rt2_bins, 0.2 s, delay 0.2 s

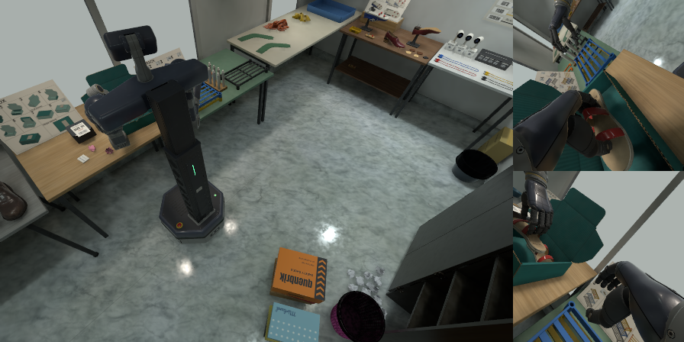R 441 -333 949, 45 21 -87, 78 37 50, 50, tips 15 14 124, 21 80 125, 4 79 125, -13 80 121, -27 82 109. L 489 9 905, 18 4 -98, 7 100 5, 61, tips 15 -9 124, 22 -87 126, 4 -83 125, -12 -88 122, -28 -83 110. Base. Camera -930 407 1976, 36 -47 -80, -75 -66 5

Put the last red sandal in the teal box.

0 128 128 128 128 128 128 122 128 128 128 128 128 128 128 128 128 128 128 128 128 128 128 129 128 105 128 129 126 132 128 128 128 128 128 128 128 128 128 128 128 128 128 128 128 128 128 128
